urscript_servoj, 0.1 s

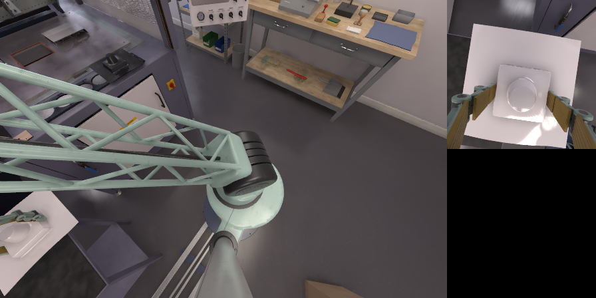R joints -43 43 101 -11 33 58, 648 526 940, 12 -3 -99, -11 -99 2, 115. Torso joints 155. Base. Camera 10 155 1564, 21 -40 -89, -88 -47 0
servoj([-0.7469, 0.7469, 1.7645, -0.1861, 0.5720, 1.0072])
rq_move(89)
set_torso([0.155])
set_base([0.000, 0.000, 0.0000])

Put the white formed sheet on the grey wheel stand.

servoj([-0.7962, 0.7838, 1.6971, -0.1615, 0.5932, 1.0437])
rq_move(116)
